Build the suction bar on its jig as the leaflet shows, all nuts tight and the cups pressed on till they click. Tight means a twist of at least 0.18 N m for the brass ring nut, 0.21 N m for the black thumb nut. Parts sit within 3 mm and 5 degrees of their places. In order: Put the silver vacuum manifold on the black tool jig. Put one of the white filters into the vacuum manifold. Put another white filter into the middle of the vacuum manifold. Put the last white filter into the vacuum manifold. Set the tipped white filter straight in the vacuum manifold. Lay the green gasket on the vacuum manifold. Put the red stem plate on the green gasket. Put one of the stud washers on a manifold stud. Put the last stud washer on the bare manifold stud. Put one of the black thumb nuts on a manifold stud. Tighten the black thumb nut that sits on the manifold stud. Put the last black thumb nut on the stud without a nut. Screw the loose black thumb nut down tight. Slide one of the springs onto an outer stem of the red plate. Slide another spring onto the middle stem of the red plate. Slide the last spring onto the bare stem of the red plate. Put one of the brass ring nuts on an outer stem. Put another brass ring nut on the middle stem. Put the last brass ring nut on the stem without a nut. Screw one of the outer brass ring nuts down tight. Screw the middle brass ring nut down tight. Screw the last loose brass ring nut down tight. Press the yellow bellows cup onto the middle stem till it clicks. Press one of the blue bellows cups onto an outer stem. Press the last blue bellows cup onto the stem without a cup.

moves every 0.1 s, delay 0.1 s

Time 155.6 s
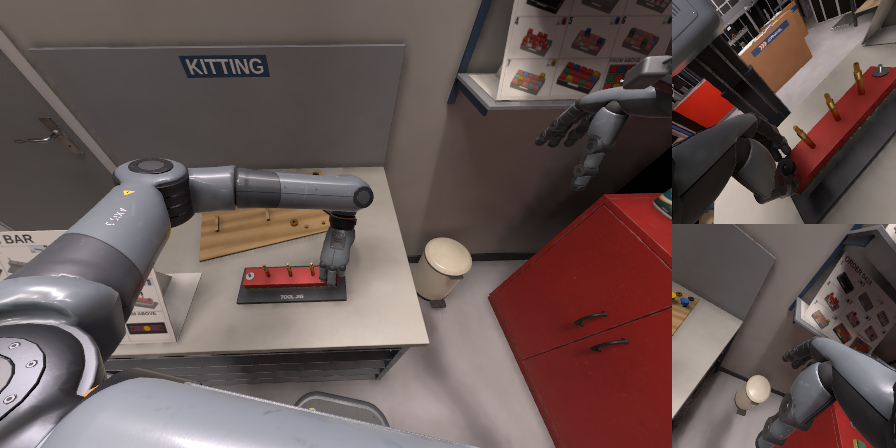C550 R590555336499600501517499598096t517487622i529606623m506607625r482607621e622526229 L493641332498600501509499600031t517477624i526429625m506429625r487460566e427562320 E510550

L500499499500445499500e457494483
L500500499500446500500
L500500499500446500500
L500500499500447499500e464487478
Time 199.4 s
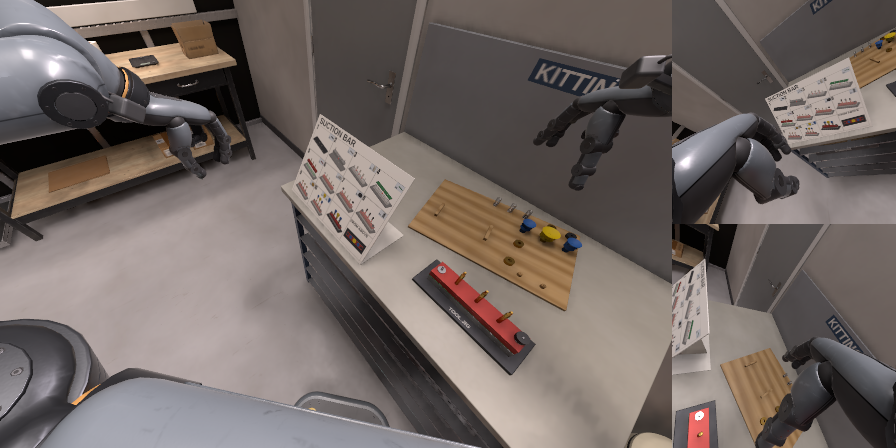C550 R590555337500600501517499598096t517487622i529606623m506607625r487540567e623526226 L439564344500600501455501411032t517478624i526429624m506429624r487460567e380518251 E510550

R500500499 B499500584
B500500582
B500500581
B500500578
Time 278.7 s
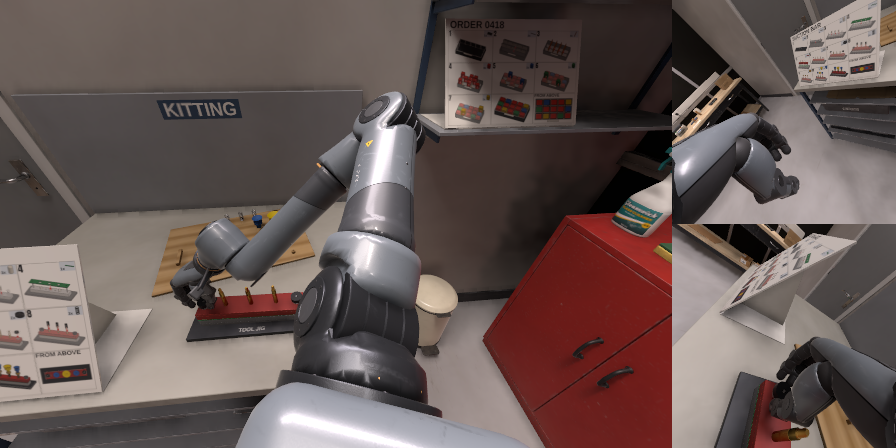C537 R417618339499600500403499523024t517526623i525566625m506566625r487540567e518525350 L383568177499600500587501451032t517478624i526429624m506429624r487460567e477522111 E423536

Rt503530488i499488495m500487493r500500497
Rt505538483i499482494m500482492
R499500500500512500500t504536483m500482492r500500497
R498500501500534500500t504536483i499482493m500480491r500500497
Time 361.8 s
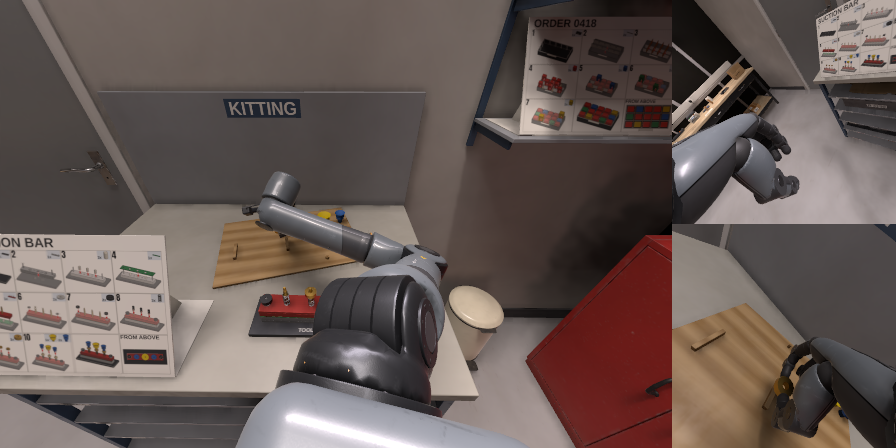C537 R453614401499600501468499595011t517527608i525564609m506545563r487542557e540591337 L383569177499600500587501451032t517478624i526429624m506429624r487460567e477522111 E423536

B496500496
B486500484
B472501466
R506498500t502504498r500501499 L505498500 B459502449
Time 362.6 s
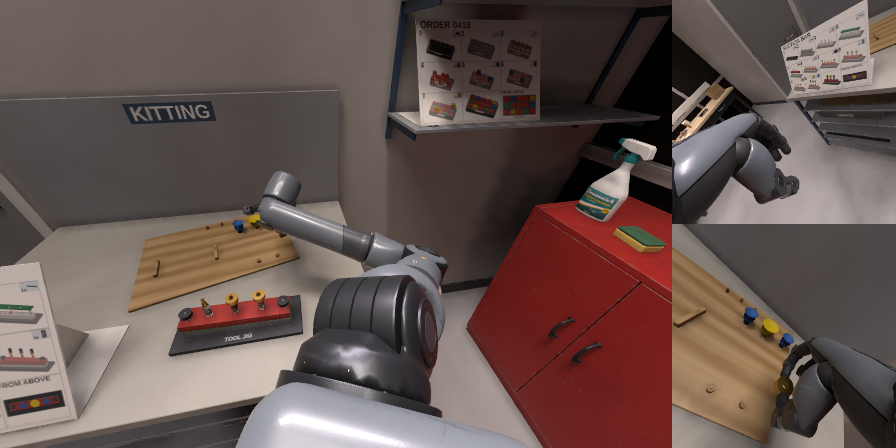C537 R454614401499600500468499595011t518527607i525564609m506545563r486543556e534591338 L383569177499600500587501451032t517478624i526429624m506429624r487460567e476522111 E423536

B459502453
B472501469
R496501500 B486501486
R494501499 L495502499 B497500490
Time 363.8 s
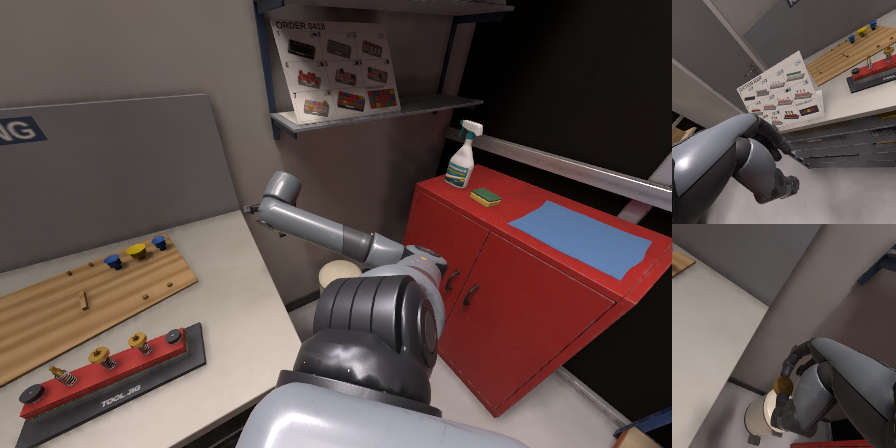C537 R454614401499600500468499595011t518527607i526564609m506545563r486543556e540591337 L383569177499600500587501451032t517478624i526429624m506429624r487460567e476522111 E423536

hold
hold
hold
hold
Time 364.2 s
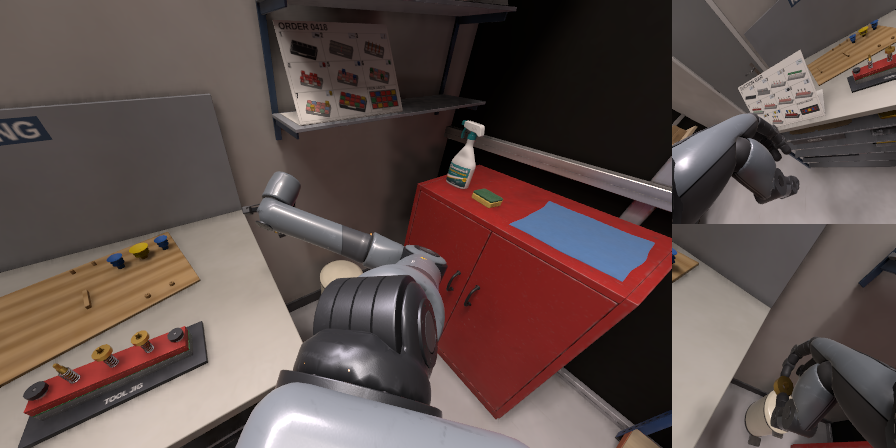C537 R453614401499600500468499595011t518527607i525564609m506545563r486543556e540591337 L383569177499600500587501451032t517478624i526429624m506429624r487460567e477522111 E423536

R500499499
hold
hold
E501500
E513501
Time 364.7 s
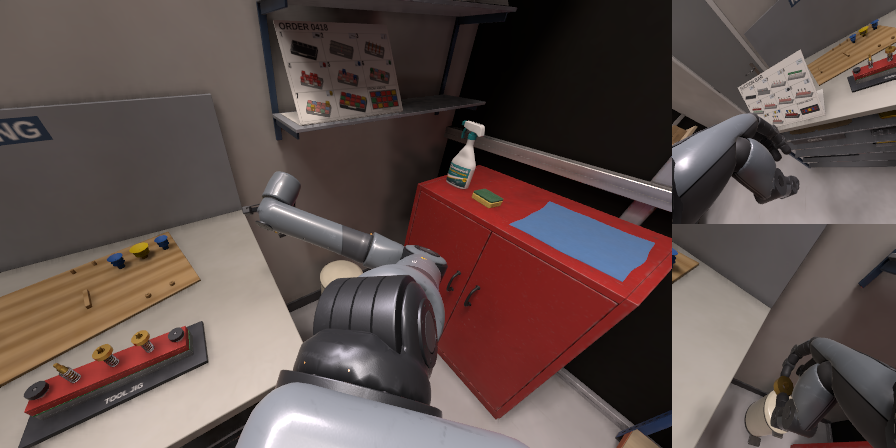C537 R453614401499600500468499595011t518527607i525564609m506545563r486543556e540591337 L383569177499600500587501451032t517478624i526429624m506429624r487460567e477522111 E423536

E538501
E571502
E604503
E628504
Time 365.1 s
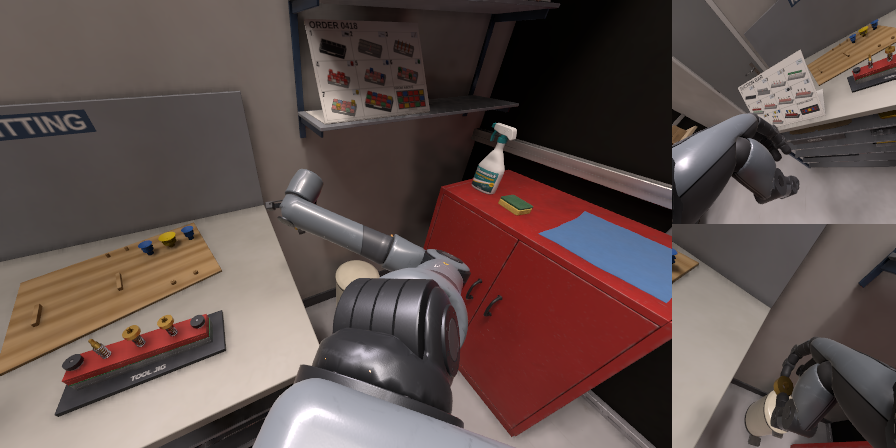C537 R477613405499600501481499598011t518527607i525564609m506545563r486543556e554591331 L377569193499600500580501440032t517478624i526429624m506429624r487460567e461522115 E430537

E640505
E638505
E623504
E597503
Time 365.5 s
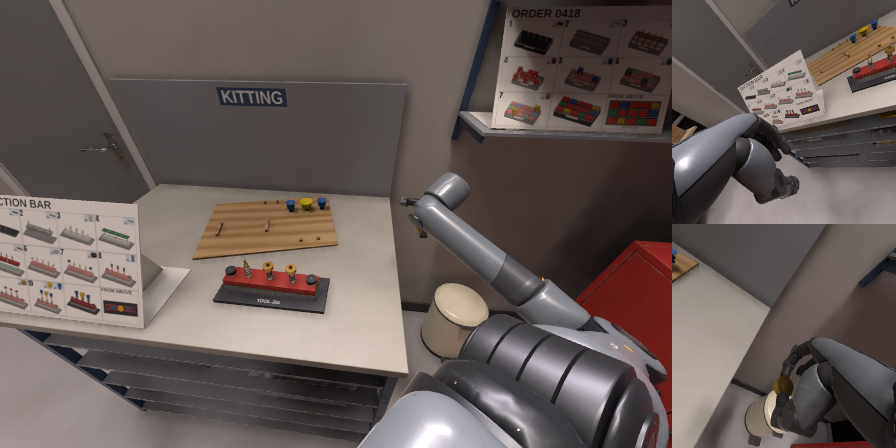C538 R575613389499600501537499593011t518527607i526564609m506545563r486543556e600591284 L376568264499600501534501406032t517478624i526429624m506429624r487460567e405522153 E463538

E561502
hold
hold
Rt500503499
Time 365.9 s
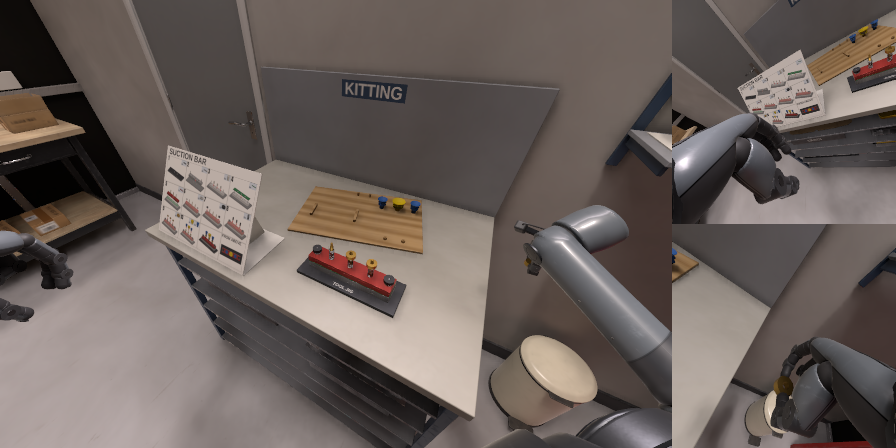C539 R623613355500600501565499576011t518527607i526564609m506545563r486543556e612590248 L395568302500600501501501400032t517478624i526429624m506429624r487460567e385522188 E482538

hold
hold
hold
R490498501500498500500
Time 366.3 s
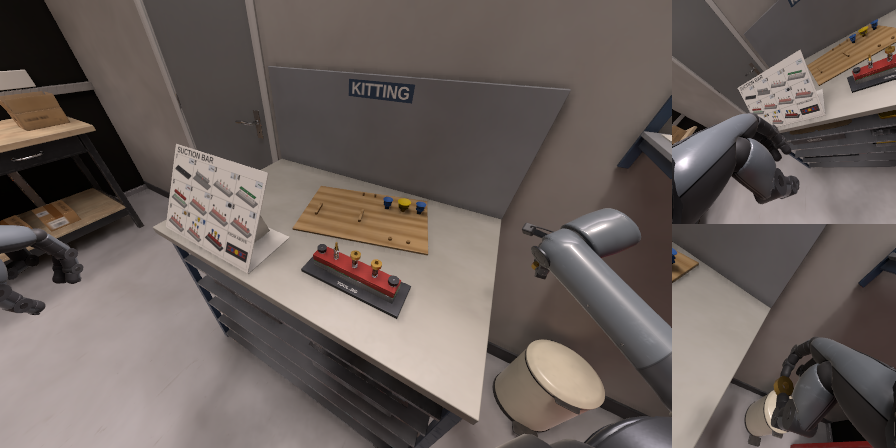C539 R625613353500600501566499575011t517527608i525564609m506545563r486543556e612590246 L396568304500600501500501400032t517478624i526429624m506429624r487460567e385522190 E483538

R478497503500496500500
R465496506500493500500
R455495507499490500500
R449495508499488500500
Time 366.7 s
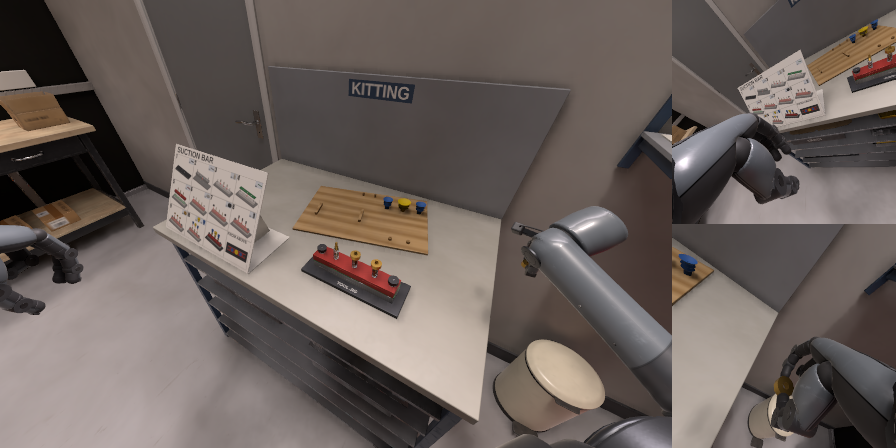C539 R616612354500600501562499579011t517527608i525564609m506545563r486543556e612591248 L396568304500600501500501400032t517478624i526429624m506429624r487460567e384522190 E483538

R446495508500488500500e502496514
R446495508500488500500
R447496508500487501500
R447496508500486501500
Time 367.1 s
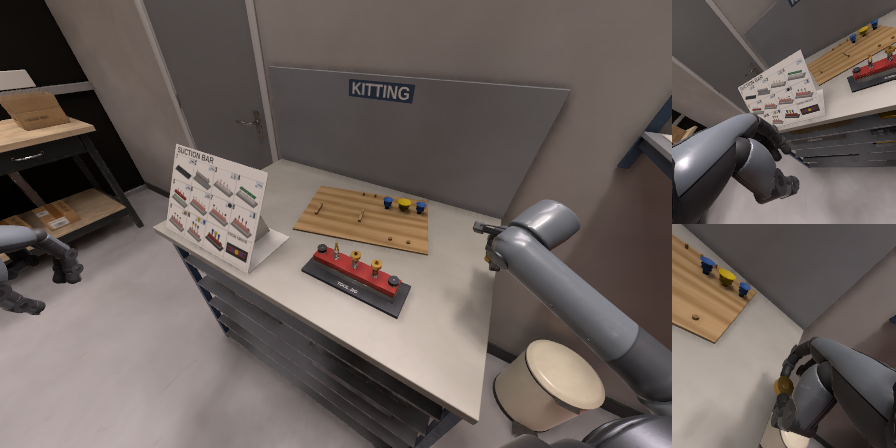C539 R593610358501600500547499588011t517527608i525564609m506545563r486543556e613589254 L396568304500600501500501400032t517478624i526429624m506429624r487460567e385522190 E483538

R447496508500486501500
R447496508500486501500e498495527
R446497508500486501500e497494529
R446496508500486501500
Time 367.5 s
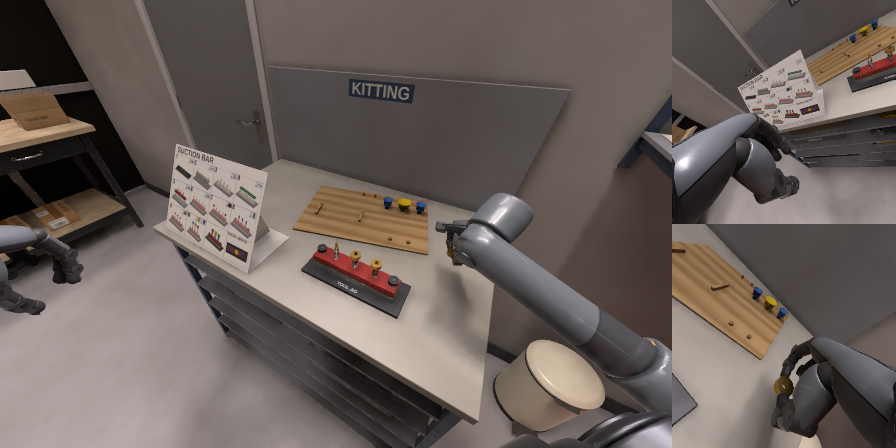C539 R570608361500600500527500596011t517527608i525564609m506545563r486543556e612588265 L396568304500600501500501400032t517478624i526429624m506429624r487460567e385522190 E483538

R447496509500485501500
R447496509500485501500
R446496508501486501500
R446496508501487501500
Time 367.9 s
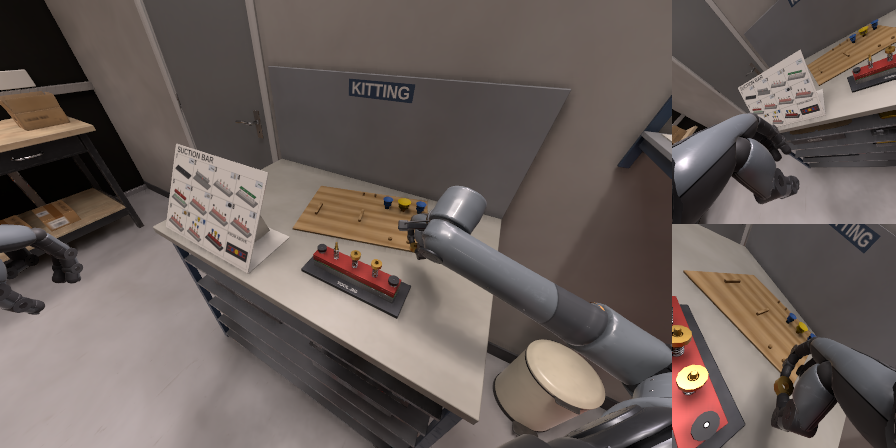C539 R547607365500600500506500600011t517527608i525564609m506545563r486543556e607586280 L396568304500600501500501400032t517478624i526429624m506429624r487460567e385522190 E483538

R446497508500487501500
R446497509500487501500
R446497509500487501500
R448497508500488501500
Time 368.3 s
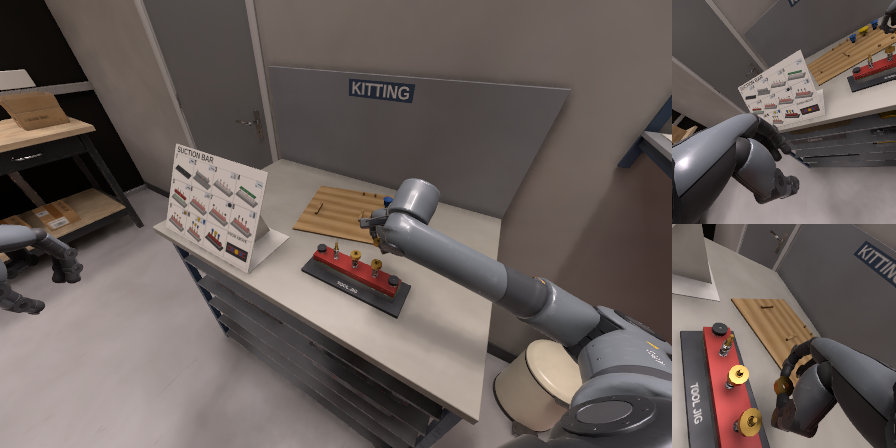C539 R523605369500600500486500599011t517527608i525564609m506545563r486543556e597588295 L396568304500600501500501400032t517478624i526429624m506429624r487460567e385522190 E483538

R451498507500489501500
R461499506501491501500
R472500504501494501500
R486500502
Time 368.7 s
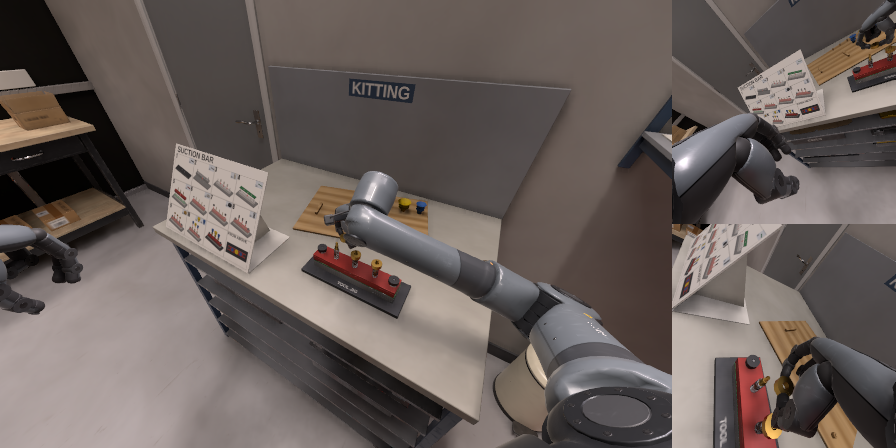C539 R503605372500600500470500596011t517527608i525564609m506545563r486543556e584589305 L396568304500600501500501400032t517478624i526429624m506429624r487460567e385522189 E483538

R496499501
hold
hold
hold
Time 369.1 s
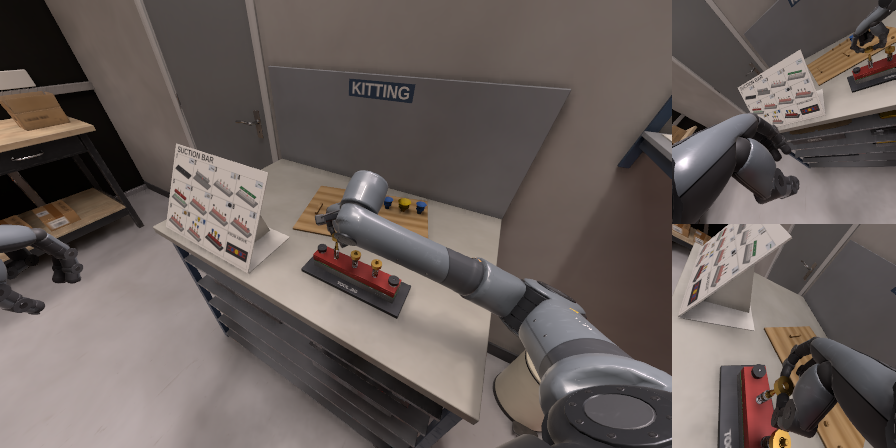C539 R499604372499600501468499595011t517527608i525564609m506545563r486543556e581589307 L396568304500600501500501400032t517478624i526429624m506429624r487460567e385522190 E483538

hold
hold
R500505499
R499510499
R499509499
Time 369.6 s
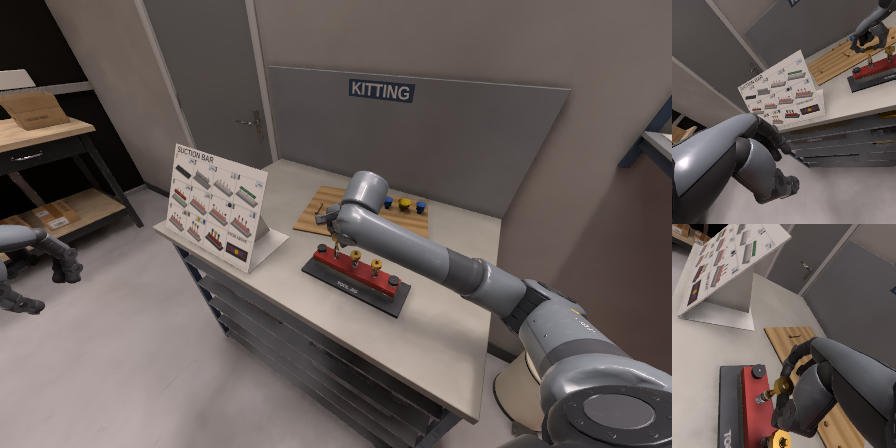C539 R499605372499600501468499595011t517527608i525564609m506545563r486543556e582589307 L396568304500600501500501400032t517478624i526429624m506429624r487460567e385522190 E483538

R500505500
R500505500
R500505500
R500503500
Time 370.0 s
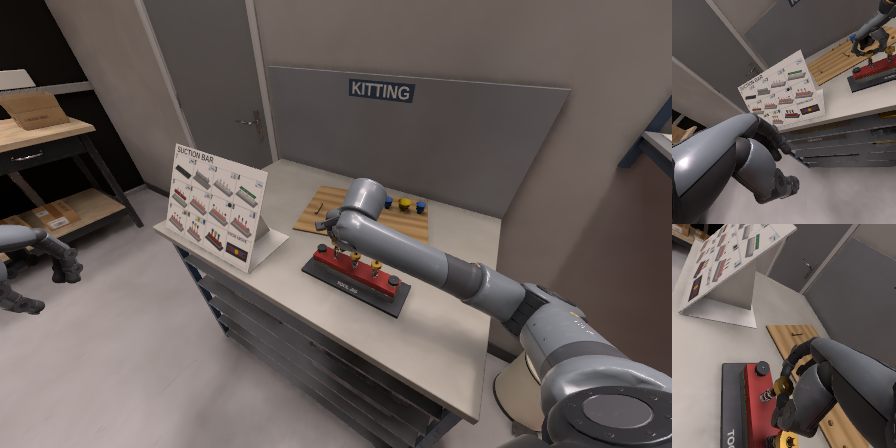C539 R499609372499600501469499595011t517527608i525564609m506545563r486543556e582591306 L396568304500600501500501400032t517478624i526429624m506429624r487460567e385522190 E483538

hold
hold
hold
R500505499
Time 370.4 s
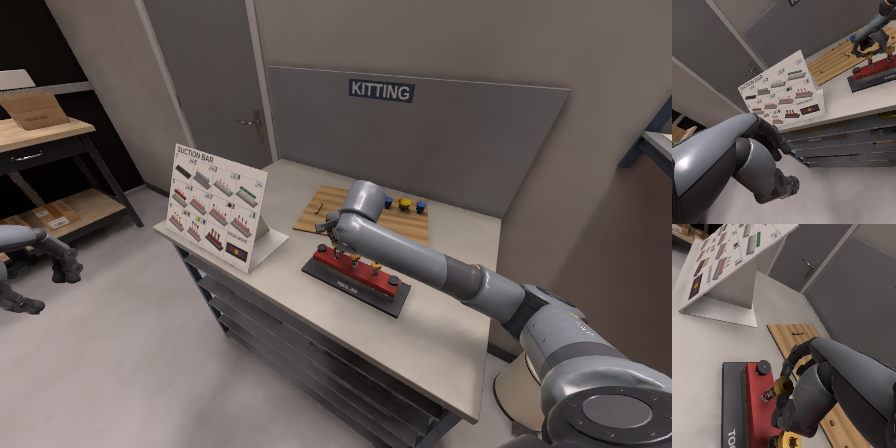C539 R499609372499600501469499595011t517527608i525564609m506545563r486543556e582591306 L396568304500600501500501400032t517478624i526429624m506429624r487460567e385522190 E483538

R500509499
R500509500
R500506500t501502499i500496499
R501505500t500501500i500498500
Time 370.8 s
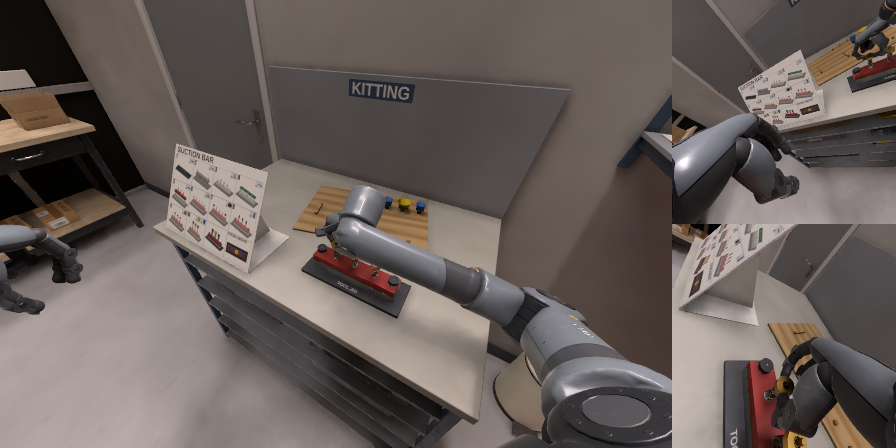C539 R499612372499600501469499595011t517527607i526564609m506545563r486543556e582592305 L396568304500600501500501400032t517478624i526429624m506429624r487460567e385522190 E483538

Rt500499500i500501500
Rt500498500
Rt500498500i500502499
Rt500497500
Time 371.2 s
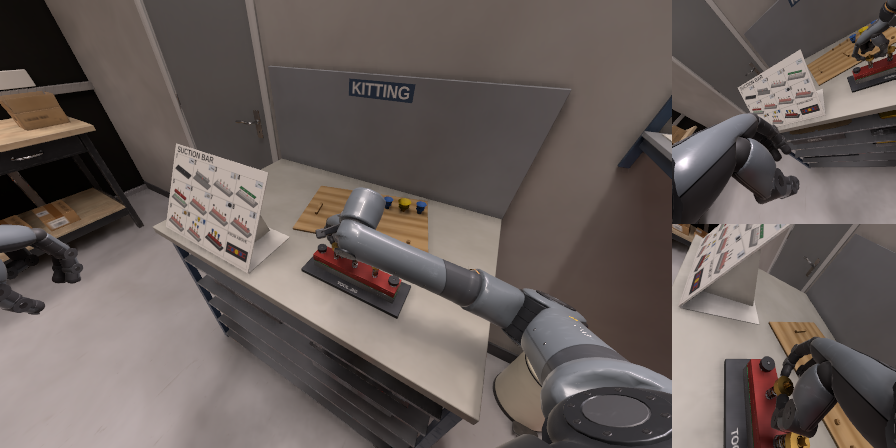C539 R499613372499600500469499595013t517526608i526566610m506545563r486543556e582592304 L396568304500600501500501400032t517478624i526429624m506429624r487460567e385522190 E483538

R500500500t500496500i500503500
Rt500498500i500503500
Ri500503500m500499502r500499502
Rm500499507r500498506
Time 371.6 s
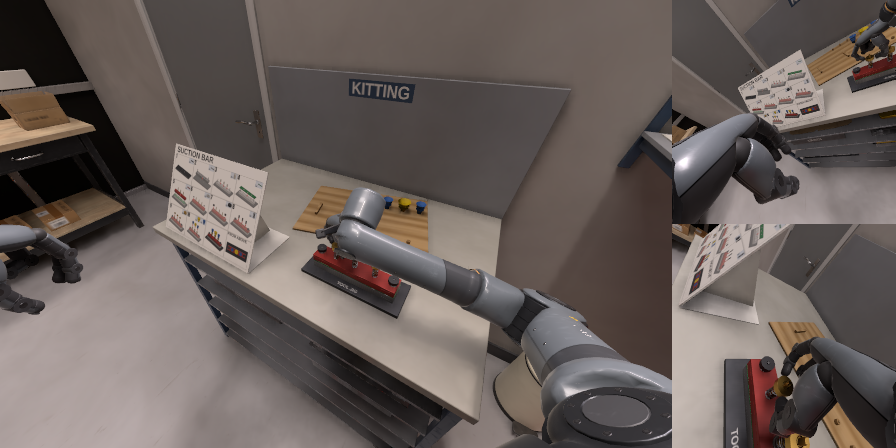C539 R499613372499600501469499595018t517522608i526569609m506545563r486543556e582592304 L396568304500600501500501400032t517478624i526429624m506429624r487460567e385522190 E483538

Rm500499508r500497507
Rm500499507r500498506
Rm500500505r500500505
Rm500500504r500500503
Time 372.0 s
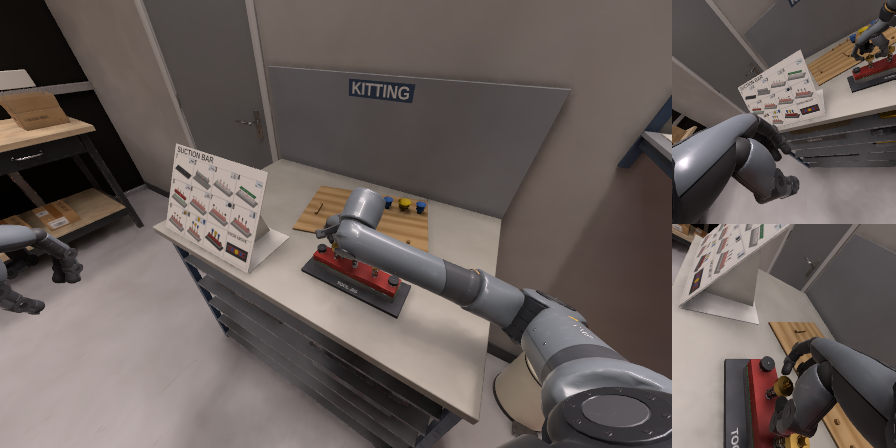C539 R499613372499600501469499595017t517523608i526570609m506543572r487540564e582592304 L396568304500600501500501400032t517478624i526429624m506429624r487460567e385522190 E483538

Rr500500502
R500498500r500500501
R500493500
R500487500
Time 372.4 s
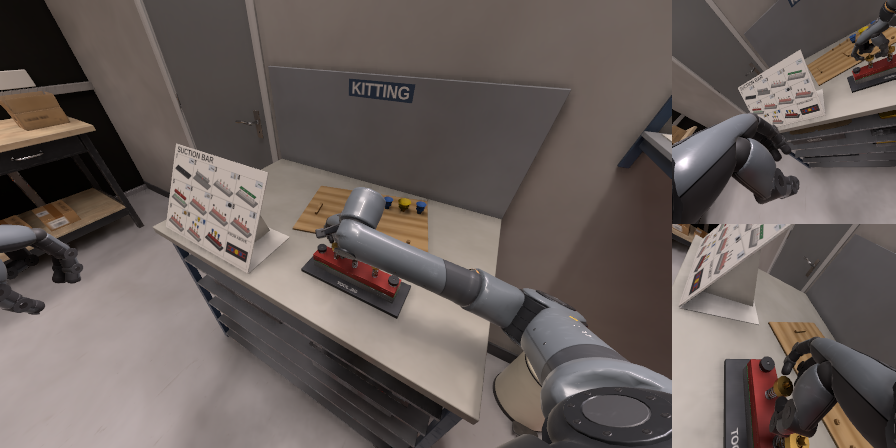C539 R499613372499600500469499595018t517523608i526570609m506544575r487540566e582592304 L396568304500600501500501400032t517478624i526429624m506429624r487460567e385522190 E483538

R500484500
R500485500e501492505
R500491500
hold
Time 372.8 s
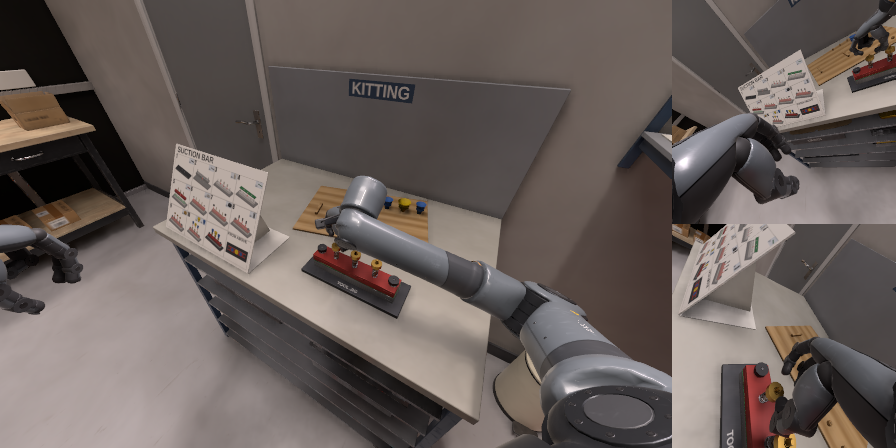C539 R499606372499600501469499595018t517523608i526570609m506544575r487540566e582590306 L396568304500600501500501400032t517478624i526429624m506429624r487460567e385522190 E483538

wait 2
Rt500498503i500504505m500500504
Rt500489512i501515514m500506523
Rt500475515i502527515m500529543
Rt500470511i503529508m500552543
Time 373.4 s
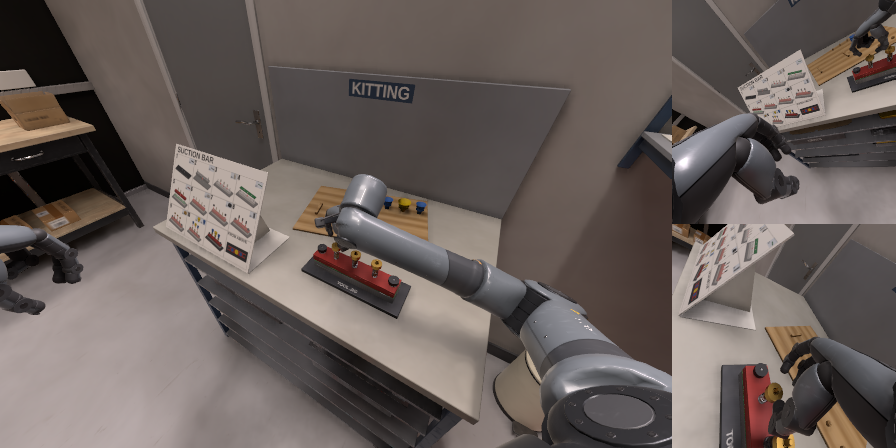C539 R499606372499600501469499595030t517516616i527581620m506545590r487540566e582589307 L396568304500600501500501400032t517478624i526429624m506429624r487460567e385522190 E483538

Rt500476503m500555526
Ri501508499m500538507
Ri500502499
Rm500506499
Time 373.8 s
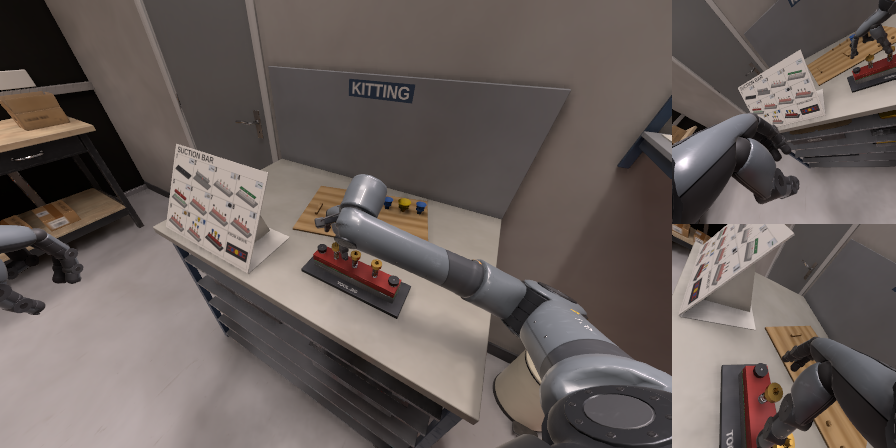C539 R499606372499600501469499595096t516489622i529605624m506604625r487540566e582589307 L396568304500600501500501400032t517478624i526429624m506429624r487460567e385522190 E483538

hold
R500499500
R500494500
R500489500500499500500t500502501i499492502m500497500
R500489500500495500500t500507502i499487502m500492500
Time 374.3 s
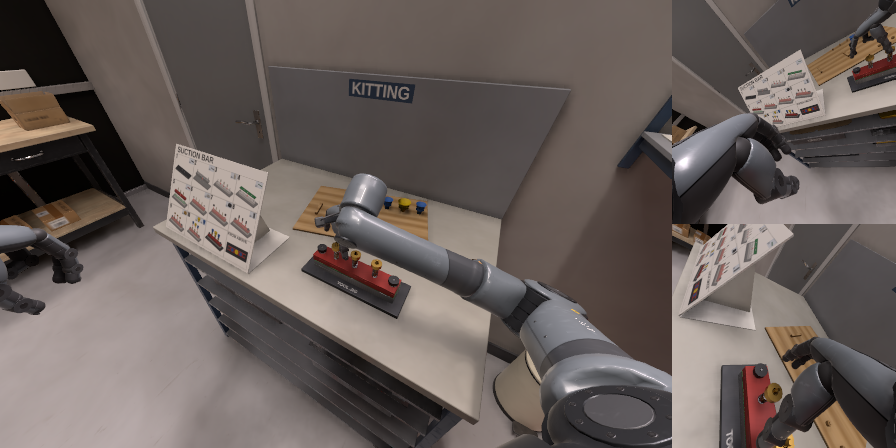C539 R498605372499600501468499595096t516488622i529606623m506607625r487540566e582589307 L396568304500600501500501400032t517478624i526429624m506429624r487460567e385522190 E483538

R500492500500490500500t500511501i499485501m500488500
R500494500500485500500t500513501i499489500m500488500
R500494500500483500500i499490500m500488500
R500495500500483500500i499489500m500488500
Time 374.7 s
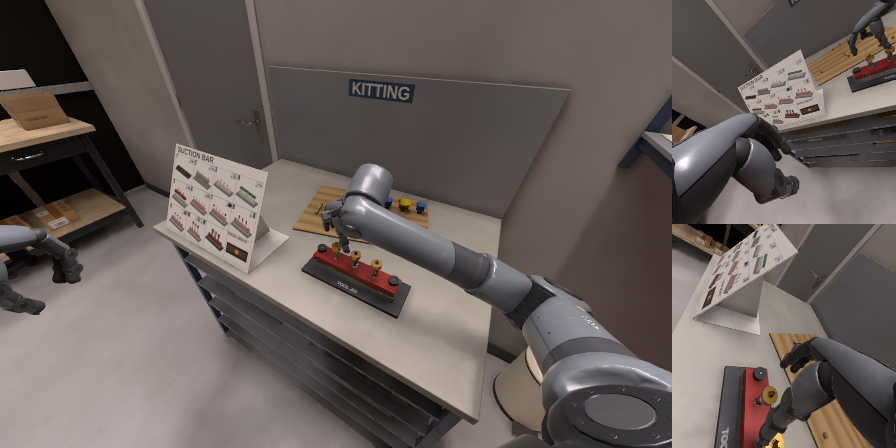C539 R498602372499600500455499589078t516498625i527590625m506595625r487540566e583587307 L396568304500600501500501400032t517478624i526429624m506429624r487460567e385522190 E483538

R500496499500482500500t500504499i499489500m500488500
R500496499500482500500t500508499i499489499m500488500
R500497500500483501500t500510500i500495500m500488500
R500497500500483501500t500510500i500496500m500495500
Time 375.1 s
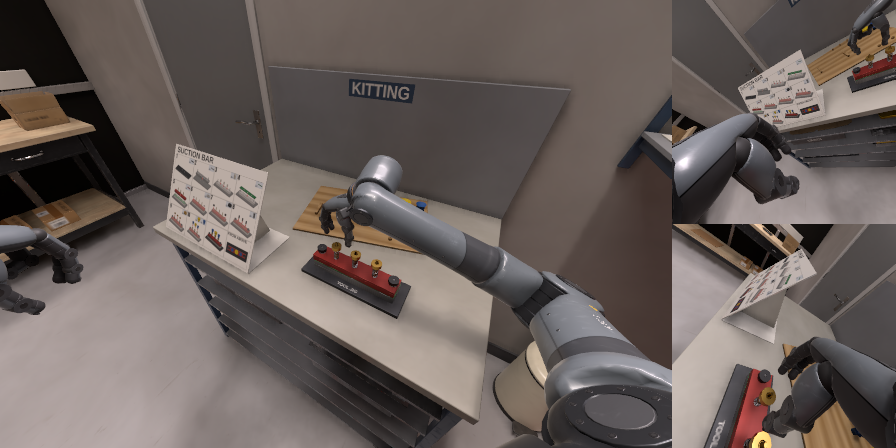C539 R498600372500600501433499574056t517506624i526577625m506580625r487540566e585584307 L396568304500600501500501400032t517478624i526429624m506429624r487460567e385522190 E483538

R500499500500483500500t500511500m500496500
R500499500500482500500t500504499i500496499m500497499
R500500500499482500500t501516497i499490498m500490497r500500498
R500500500499483500500t500502500i500500501m500499500r500500501
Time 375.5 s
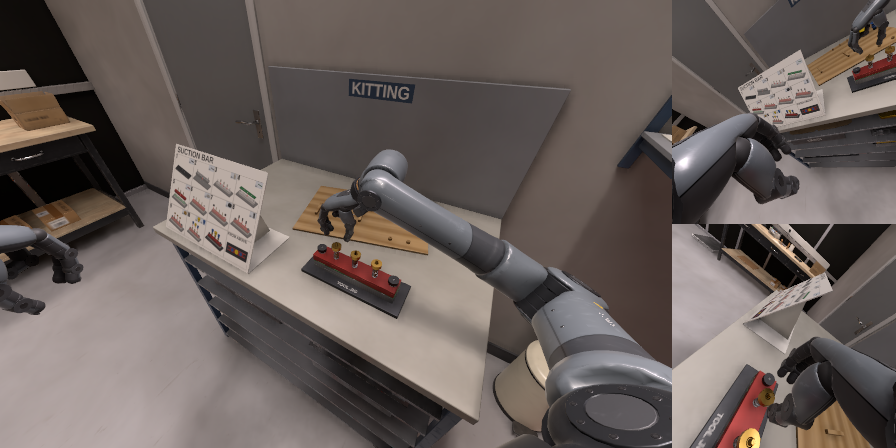C539 R498599372499600501416499554038t517518624i526573625m506573624r487540566e586583308 L396568304500600501500501400032t517478624i526429624m506429624r487460567e385522190 E483538

R500500500500483500500t501509499i500498500m500497500r500500499
R500501499500483500500t500496501i500505501m500505502r500500501
R500502499500482500500
R500502500500482500500
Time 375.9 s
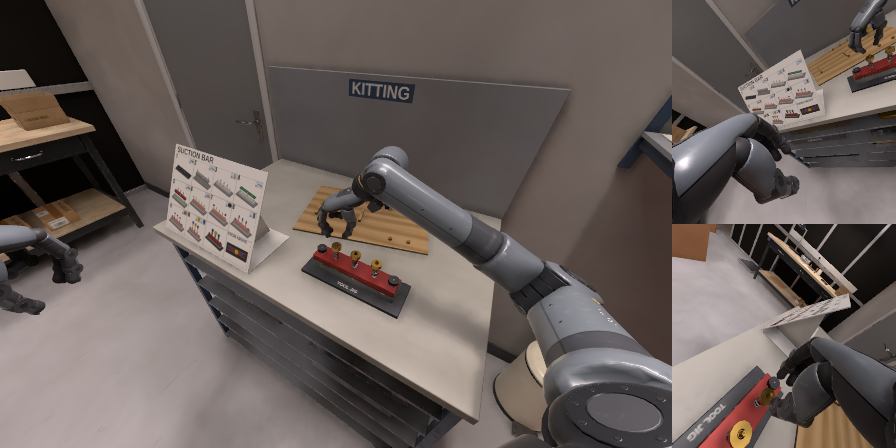C539 R498599372499600500405499530027t517525623i526569624m506569624r487540566e584581310 L396568304500600501500501400032t517478624i526429624m506429624r487460567e385522190 E483538

R500503500500483500500m500501500
R500504500500483500500
R499505500500483500500
R500505500500485500500
